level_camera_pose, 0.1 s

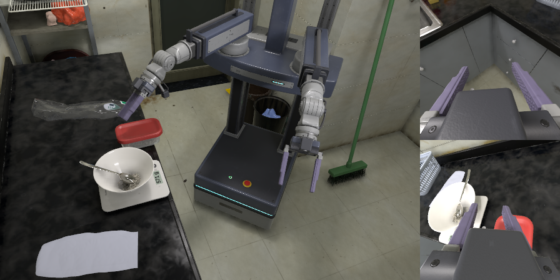R -260 734 870, -54 55 -64, -49 41 77, 45. L 293 740 595, -21 57 -79, -97 0 25, 80. Camera 901, 4 69 72, 100 -5 0
R435683468446555436451541577045 L573685399479557421403500525080

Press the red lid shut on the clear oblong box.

R435683467445554436451541577080
